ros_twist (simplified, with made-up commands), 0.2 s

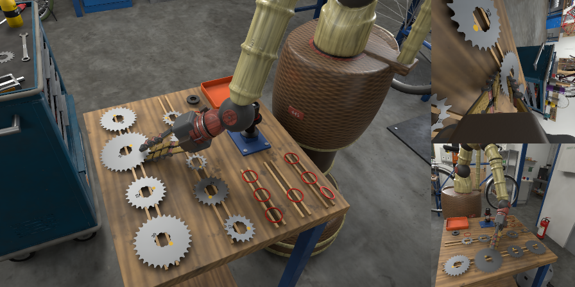R 686 -148 27, 47 -66 -59, 34 -48 81, 18. Base. Camera 1000 391 668, -51 -48 -71, -71 71 3

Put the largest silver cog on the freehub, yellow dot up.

twist: {linear: {x: 0.001, y: -0.002, z: 0.000}, angular: {x: 0.00, y: -0.02, z: 0.00}}
gripper: {position: 0.018}
cmd_vel: {linear: {x: 0.000, y: 0.000}, angular: {z: 0.00}}
